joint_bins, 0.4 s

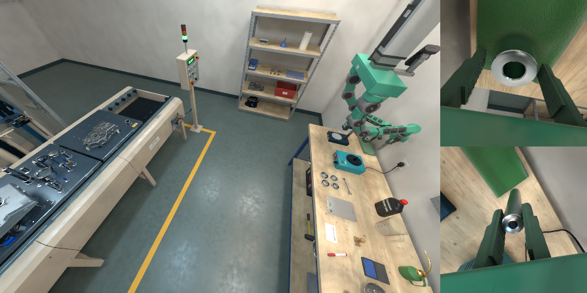R joints -12 9 27 72 145 127 79, 525 -85 224, 7 18 -98, 94 -34 0, 24. L joints -13 17 21 41 144 97 75, 524 145 40, 0 12 -99, -100 -1 0, 76. Torso joints 567. Base. Camera -797 -1562 1299, -18 60 -78, 94 33 3

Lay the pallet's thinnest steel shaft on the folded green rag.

128 128 128 128 128 128 128 1 128 120 138 136 122 141 121 185 128 128 128 128
